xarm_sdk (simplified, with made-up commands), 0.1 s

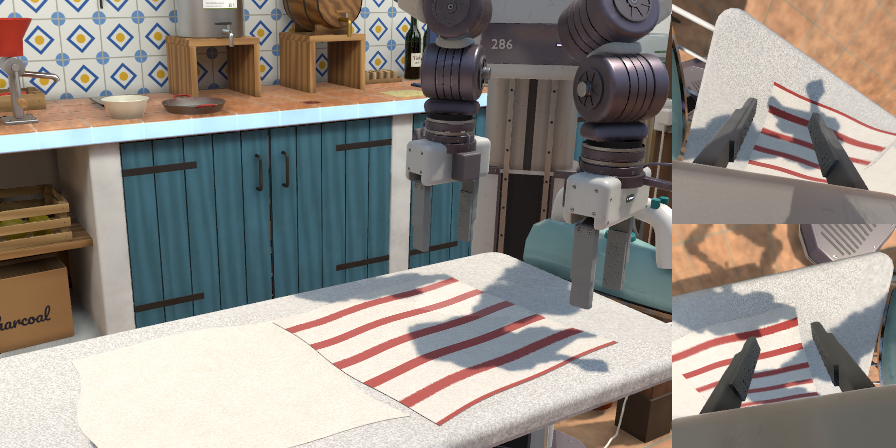R 495 -97 940, 1 -1 -100, -75 66 -2, 68. L 636 94 943, 2 0 -100, 87 -49 2, 68. Camera 1465 15 1269, -92 -25 -30, -26 97 0
right.set_servo_cartesian([494.5, -96.7, 939.8, -179.1, -0.1, -131.2])
right.set_gripper_position(556)
left.set_servo_cartesian([636.5, 94.3, 942.6, 178.9, -0.8, 60.9])
left.set_gripper_position(556)

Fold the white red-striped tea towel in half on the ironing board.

right.set_servo_cartesian([494.7, -96.3, 925.0, -178.8, 0.3, -128.2])
left.set_servo_cartesian([637.0, 93.3, 924.7, 179.0, -0.7, 53.3])
